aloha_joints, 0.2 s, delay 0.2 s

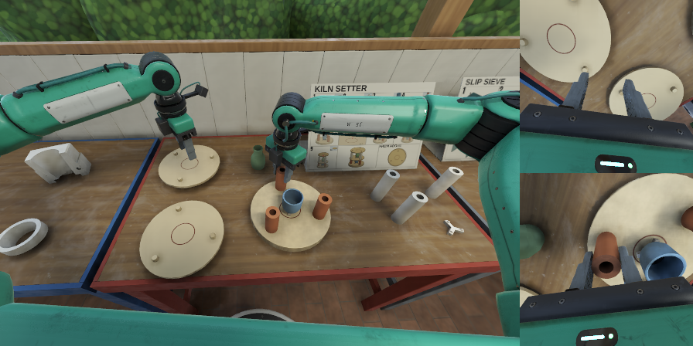R joints 97 24 -98 103 -85 84 -55, 542 -40 910, 0 0 -100, -73 -68 0, 35. L joints 96 50 -85 108 96 -97 11, 555 239 984, 0 0 -100, -74 -67 0, 50. Torso joints 554. Base. Camera 135 5 1345, 68 4 -73, 6 -100 0
[1.671, 0.866, -1.487, 1.882, 1.677, -1.700, 0.195, 0.46, 1.696, 0.425, -1.707, 1.794, -1.479, 1.462, -0.966, 0.32, 0.554, 0.000, 0.000, 0.000]

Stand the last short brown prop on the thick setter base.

[1.671, 0.866, -1.487, 1.882, 1.677, -1.700, 0.195, 0.46, 1.693, 0.424, -1.709, 1.795, -1.483, 1.459, -0.963, 0.23, 0.554, 0.000, 0.000, 0.000]
